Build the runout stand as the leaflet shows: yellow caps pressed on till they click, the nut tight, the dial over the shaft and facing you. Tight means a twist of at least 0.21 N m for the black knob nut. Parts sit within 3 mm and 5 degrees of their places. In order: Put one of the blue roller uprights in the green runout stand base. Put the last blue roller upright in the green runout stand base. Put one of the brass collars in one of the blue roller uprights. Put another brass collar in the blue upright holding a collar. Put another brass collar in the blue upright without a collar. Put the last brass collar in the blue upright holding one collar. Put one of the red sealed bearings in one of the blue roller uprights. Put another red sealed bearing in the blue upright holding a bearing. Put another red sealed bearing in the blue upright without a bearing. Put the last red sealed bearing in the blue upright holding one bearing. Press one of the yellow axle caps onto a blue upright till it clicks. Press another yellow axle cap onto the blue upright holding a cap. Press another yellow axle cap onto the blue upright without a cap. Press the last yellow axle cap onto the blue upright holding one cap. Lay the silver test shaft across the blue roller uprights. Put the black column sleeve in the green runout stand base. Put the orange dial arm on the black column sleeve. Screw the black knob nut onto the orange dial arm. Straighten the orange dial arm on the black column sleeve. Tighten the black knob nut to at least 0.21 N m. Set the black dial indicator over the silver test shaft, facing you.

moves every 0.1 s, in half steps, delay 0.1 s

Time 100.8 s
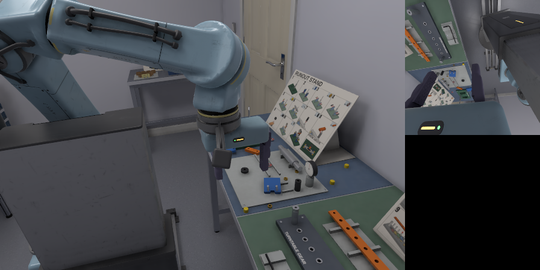C527 R498565349500600500402500479072e418499361

hold
B503500500
B512500500
B525499500
B537499500
B547500500
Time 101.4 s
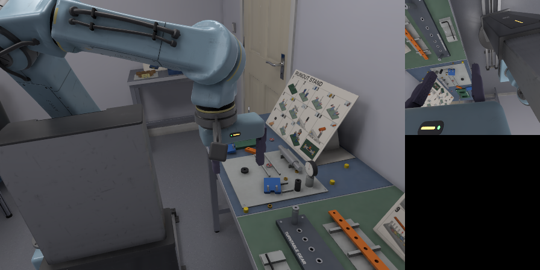C527 R496565358500600500402500479072e417499370

B555499500
B560498500
B562499500
B561499500
B558499500
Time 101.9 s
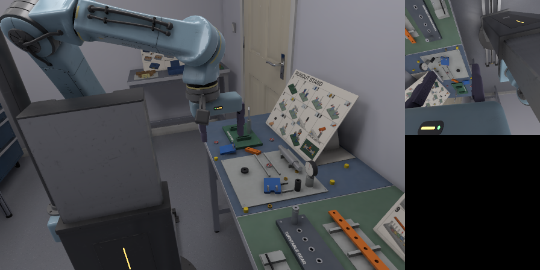C527 R490565389500600500402500479072e411499401

B553499500
B546499500
B535499500
B523499500
B511500500
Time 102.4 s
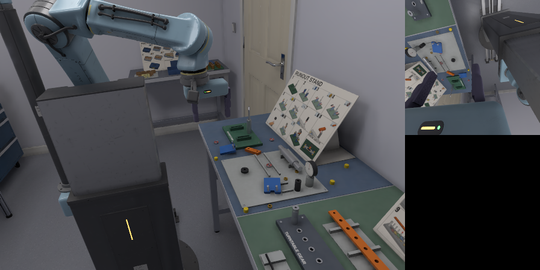C527 R486565412500600500402500479072e406499423

B503500498
B499500493
B499500486
B500500479
B501500472
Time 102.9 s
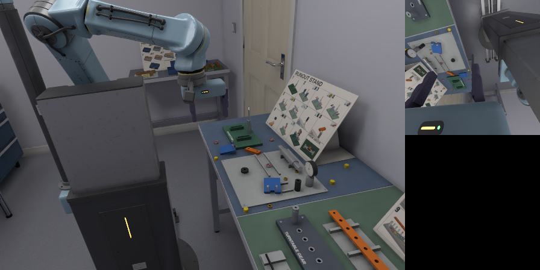C527 R484565409500600500401500483072e405499424

B501500465
B501500459
B500500454
B500500448
B500500443
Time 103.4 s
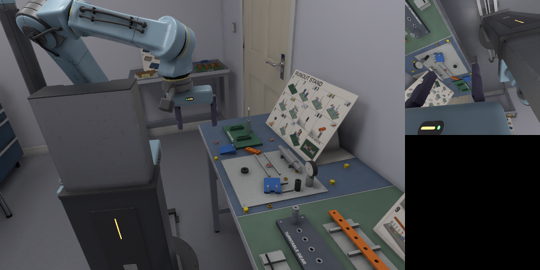C527 R474565398500600500400500499072e398499426

B500500438
B500500433
B500500428
B500500425
B500500422
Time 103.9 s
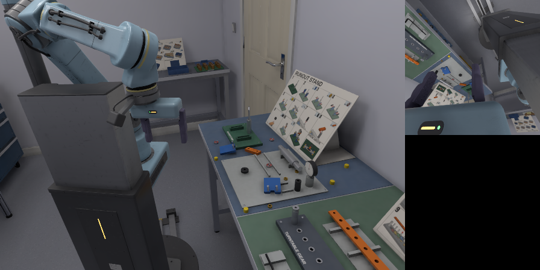C527 R455565384500600500403500524072e389499430

B500500419
B500500419
B500500417
B500500415
B500500415
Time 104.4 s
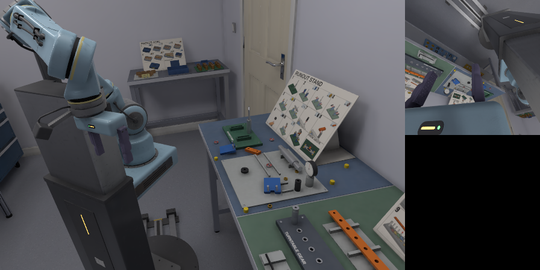C527 R429565374500600500415500553072e380499438

B500500415
B500500416
B500500418
B500500419
B500500422
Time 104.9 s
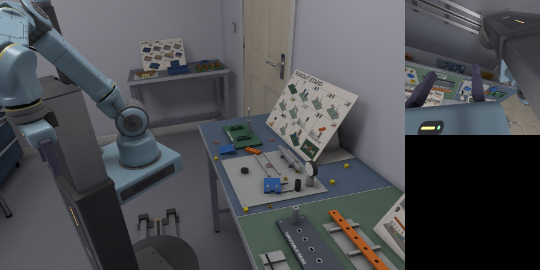C527 R400565373500600500436500577072e373499449

B500500426
B500500428
B500500432
B500500436
B500500442
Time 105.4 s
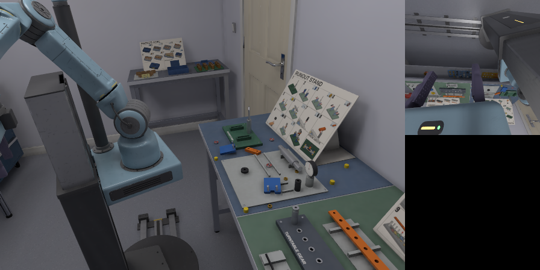C527 R376565379500600500459500591072e371499459

B500500447
B500500452
B500500459
B500500464
B500500470
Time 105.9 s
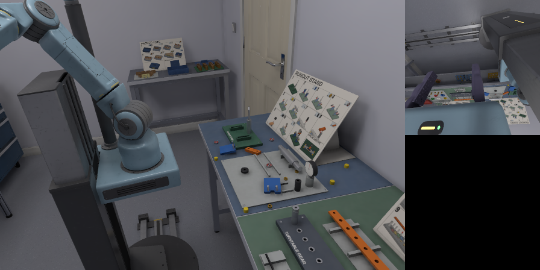C527 R362565386500600500475500597072e371499466

B500500477
B500500484
B500500491
hold
hold
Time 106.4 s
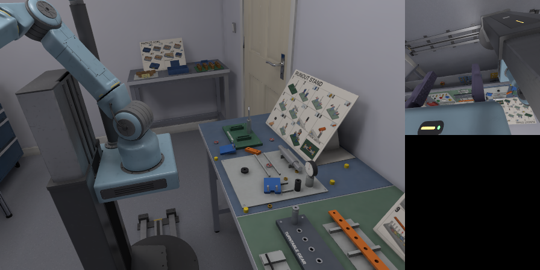C527 R358565389500600500480500598072e371499468

hold
R502500499
R507498496
R516494495500500503500
R526490494501502504500
R536486491501502504500
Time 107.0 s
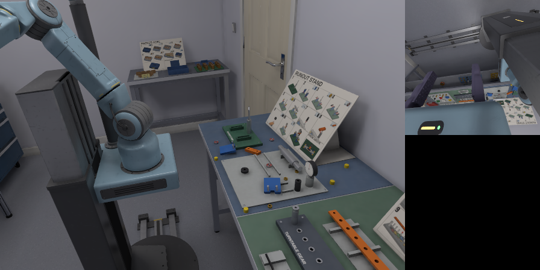C527 R362563388498600500480499598072e373498467

R547484488501502504500
R557484487501502507500e528484487
R568484488502502509500e533484486
R576482489503502510500e541480484
R585482490502502512500e551478484
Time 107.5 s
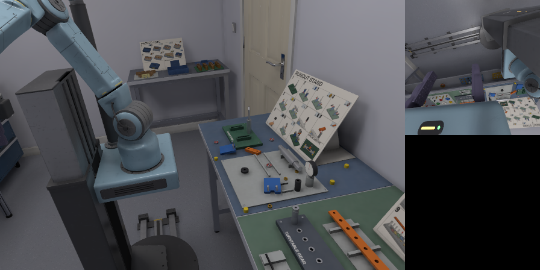C527 R378559385491600502482497598072e382493464

R595486492501502514500e559476483
R601490497501502514500e564476484
R608494502503504516500e568478485
R611498510501504517500e574480486
R616504516501504520500e581482488
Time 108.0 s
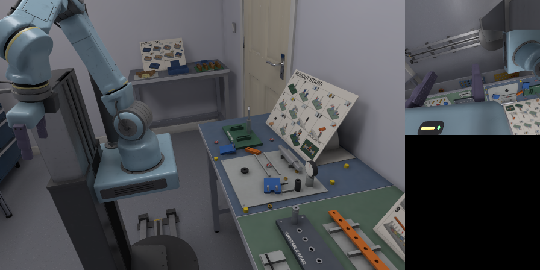C527 R406557384477597504486493599072e400487460

R616512524499504521500e585484490
R613518531501504523500e587488493
R610524539499504524500e591492495
R609532548497504525500
R600538555496504527500
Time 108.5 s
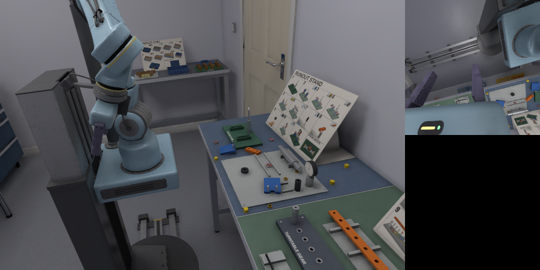C527 R436562394455589504492491599072e425484458

R596542561494504528500
R598546569489504527500
R601548575486504524500e598514518
R601552580485502520500e593520519
R601554583485502513500e587524524
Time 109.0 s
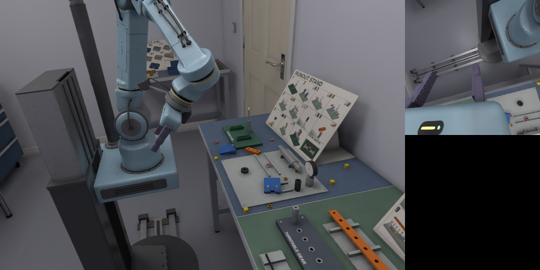C527 R463575413435576497496500600072e452487462

R596558592485500510500e582526531
R587558597485500507500e575528532
R580560600488500505500e568530532
R572556601492500499500e557528531
R572552604495500494500e548524530
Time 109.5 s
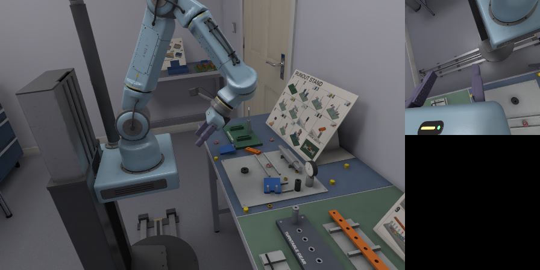C527 R486591439431571487495513599072e472495471

R573546608498498488500e540522527
R571540612503498487500e532520526
R564536613506500485500e526520523
R557532614509502485500e522518521
R547524611511502488500e519514520
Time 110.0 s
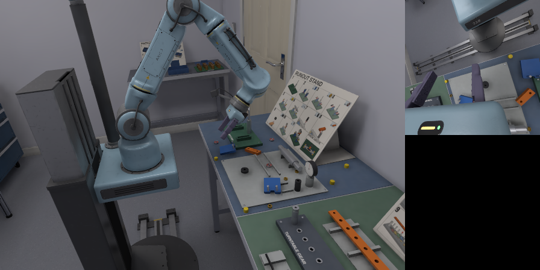C527 R503602469438578488496512599072e481501478

R539520608512502490500e518514519
R531518604512502490500e514512517
R522512596512504493500e510512515
R515508588511504494500e509510514
R512506578509504495500e509508511
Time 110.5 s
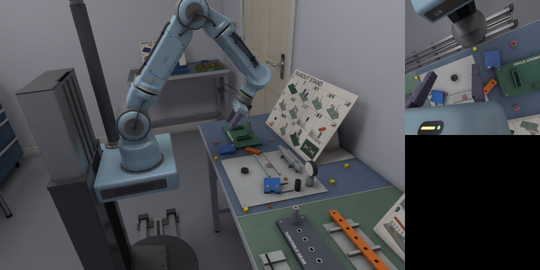C527 R510606496443582497499503600072e485505483

R509504568510502497500e508506509
R504502556509502498500e506506508
R503500544507502499500e505506506
R501500533504502499500e503504503
R501500520
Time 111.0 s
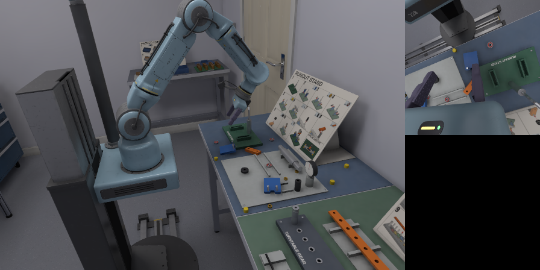C527 R511607510444583503500497600072e487507486

R500500510502502499500
hold
hold
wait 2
R500514497500500500490
R500532497
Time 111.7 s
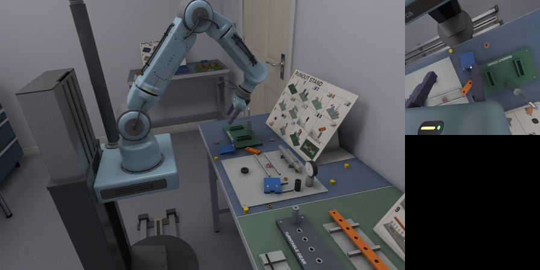C527 R511607512445583504501496600072e487507486

R506564498
R509590495
R508598494
R502588493
R499560498500500500500
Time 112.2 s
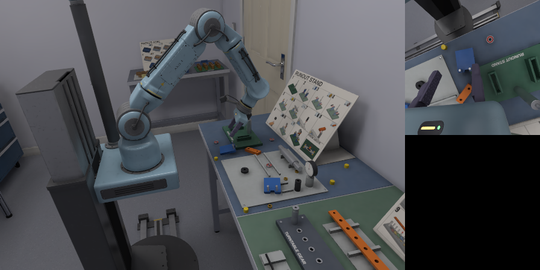C527 R513627510444583504501496600062e499520489

R496534501
R495516504
hold
hold
hold
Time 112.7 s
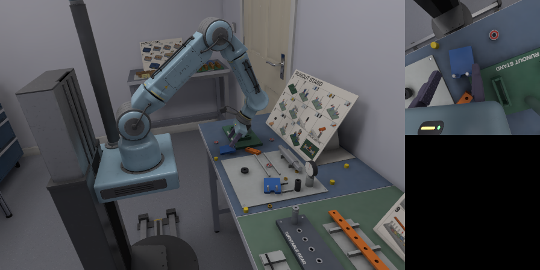C527 R512634511444583504501496600062e502523490

hold
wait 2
R498506501
R495514504
R492526506
R489534506
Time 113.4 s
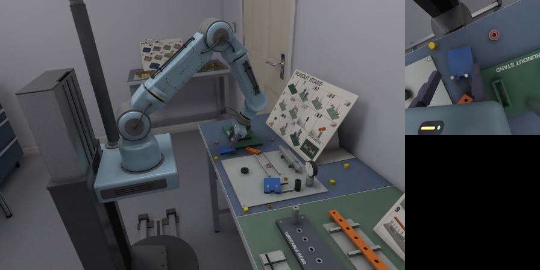C527 R511637511444583504501496600062e503524491

R490532503
R493526504
R494518502
R496512501
hold
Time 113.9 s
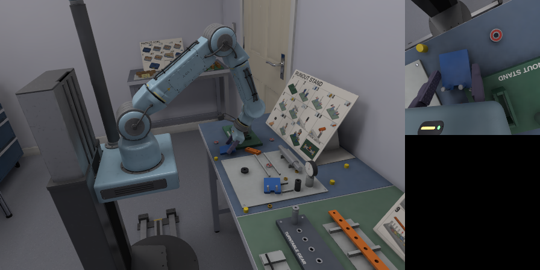C527 R509644512444583504501496600062e505528493

hold
R500500500502500499482
hold
hold
hold
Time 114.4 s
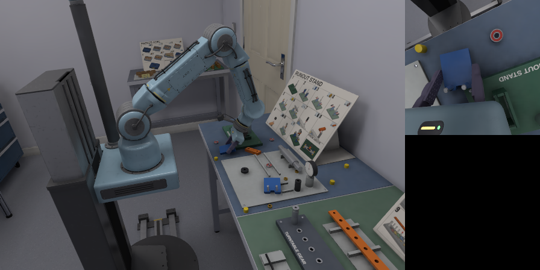C527 R509644512444583505501495600056e505528492

hold
hold
R500496500
R498490501
R497480503496502498500
R496472508489506496500
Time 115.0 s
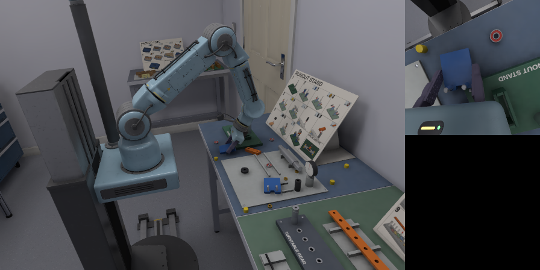C527 R509642512445583505501495600055e504526493

R495472519476516489500
R496476529462524482500
R495482541453532474500
R497486547451536468500
R497488549451538465500
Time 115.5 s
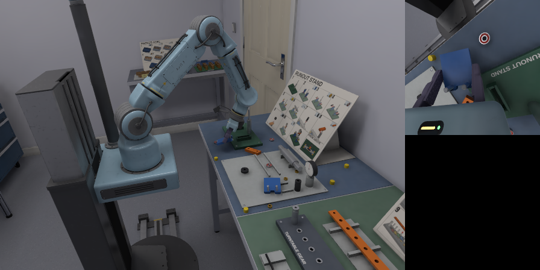C527 R508636520458590488524524594055e488520512

R500488547453540461500
R509488549456540459500
R521486550457538457500
R539486554459538453500
R553486558462538451500
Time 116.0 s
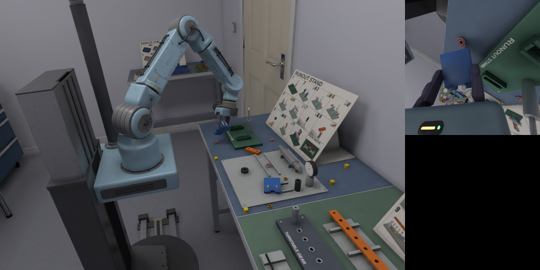C527 R511633533483590460567540563055e468526538

R557484560465536448500
R558482558468536446500
R556482555473532448500
R553488549475526451500
R539500532482518463500
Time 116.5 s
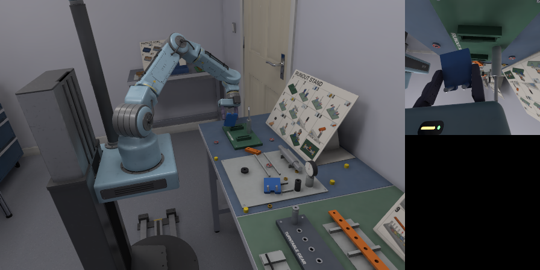C527 R526628549507577436596514526055e459547555

R524510517489510478500
R513514503497504490500
R504512499
R500506497500500500500
hold
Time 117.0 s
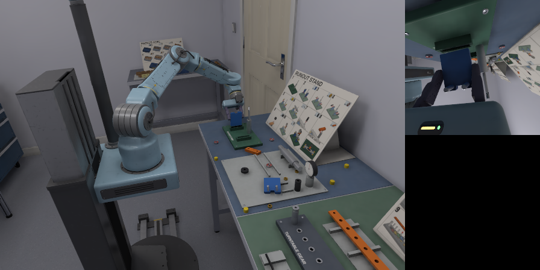C527 R530630552513571431598500519055e459555558

R500502500
hold
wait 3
R500500500499500498500
R502502499499500496500
R500504500499500493500
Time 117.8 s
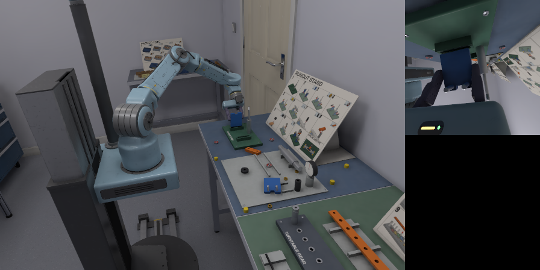C527 R530631552514570430598499519055e458555558

R500508500
R498510501
R501510502
R500512503
R498510501
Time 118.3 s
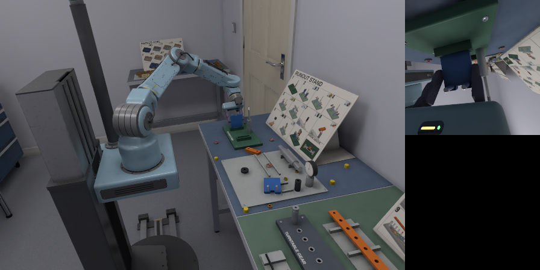C527 R531633552516570430598497519055e458557559

R500510500
R498510501
R498510501
hold
hold
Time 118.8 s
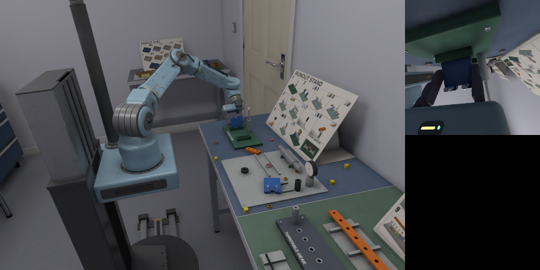C527 R531635552516570430598497519055e458559559

R500500500500500500500
hold
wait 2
R500502500500500500515
R500502500500502500505
R499504498
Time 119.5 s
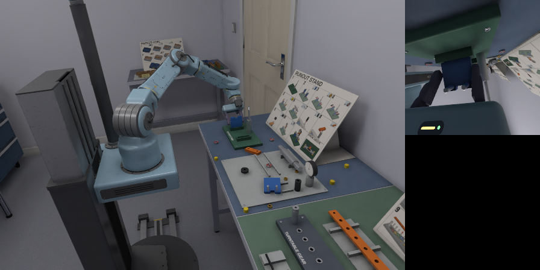C527 R531635552516570430598497519064e458559559

hold
hold
R502500499
R503500500
R504496505
R500490510
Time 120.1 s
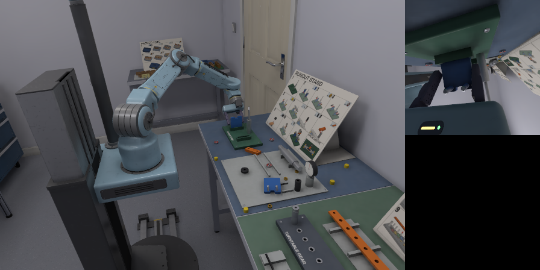C527 R531636552515570430598497518060e459559559

R497478518
R495468522
R497462518
R498456504503496503500
R500448487506492511500
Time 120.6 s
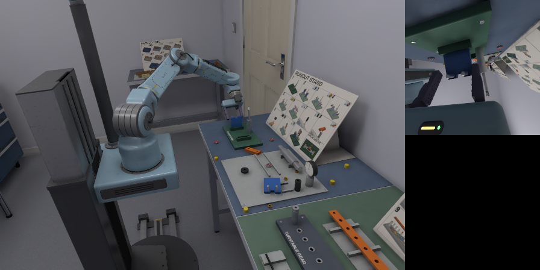C527 R530628556516570430598497519060e457554558

R501438466509484521505
R503428443514474533500
R500426428520464540500
R501434422523458543497
R499450420524456542500
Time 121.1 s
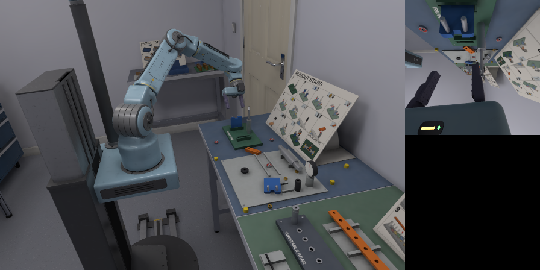C527 R530610543510582443589518543065e460526542

R501474419526454541500
R503490415529452538500
R504498414529450536500
R502498413529448533500
R503500415531448529500
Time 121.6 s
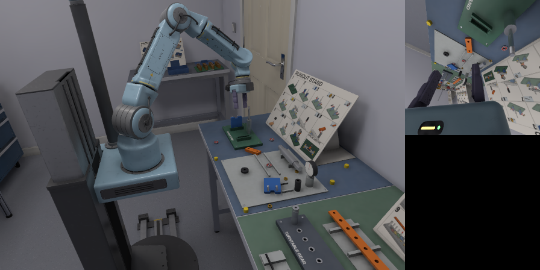C527 R531605520498595469551528582062e470507514

R504504417533446525500
R503506415534446519500
R499506413534446513500
R497512412533446506500
R500520415530448499500
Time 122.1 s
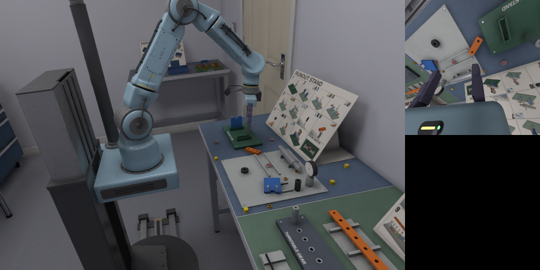C527 R531607497490599496500504600062e478501487

R502526421526452491500
R503528428525454487500
R501528432523456484500
R501526432522458482500
R501526435522460482500
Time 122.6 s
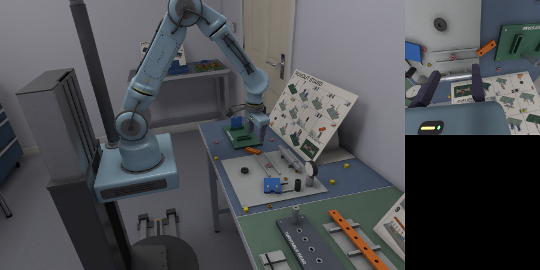C527 R532614477497599517456484588062e482501463

R502526433520460481500
R504524435519460479500e505520408
R502526433518460478500
R501528432517462476500
R500528428517462473500
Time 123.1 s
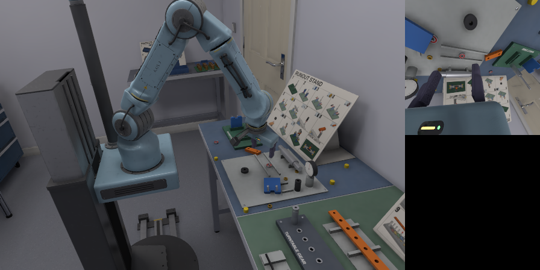C527 R532621459505594535424481562062e483507436

R500528425519458469500
R505530424519456466500
R506532425518458465500
R505534439514466470500
R503532459511478478500
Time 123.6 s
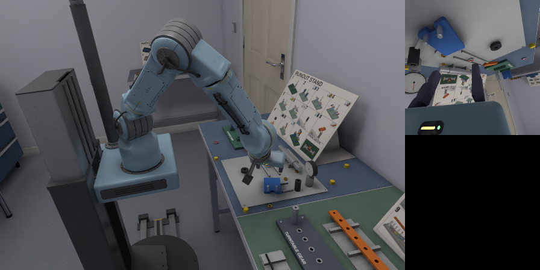C527 R533629439515584553404500526062e476523404

R503524482505490488500
R502514496502496496500
R501508502
hold
hold
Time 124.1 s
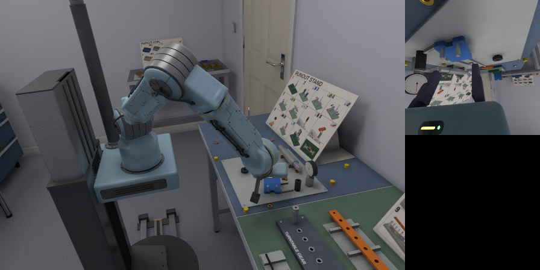C527 R533634436516580557402507519062e475529398

hold
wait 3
R500506503
R501514504
R504528507
R506538511497502500500
